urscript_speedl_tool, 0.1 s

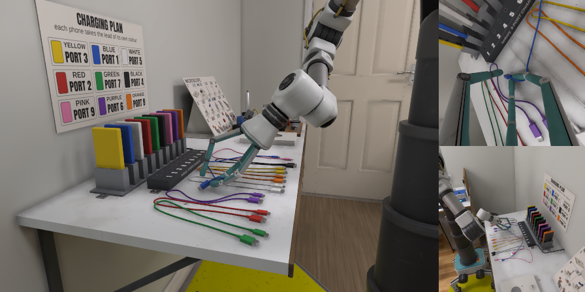R -20 260 665, -66 74 9, 74 67 -10, 16, tips 0 -30 200, 6 4 199, -6 3 200. Base. Camera 286, 0 25 97, 100 2 0

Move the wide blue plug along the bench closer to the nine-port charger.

speedl(in_tool([0.000, 0.007, 0.010, 0.00, 0.00, 0.00]), a=5)
rq_move(232)
set_thumb([0.000, 0.000, 0.000])
set_index([0.000, 0.000, 0.000])
set_middle([0.000, 0.000, 0.000])
set_base([0.000, 0.000, 0.00])
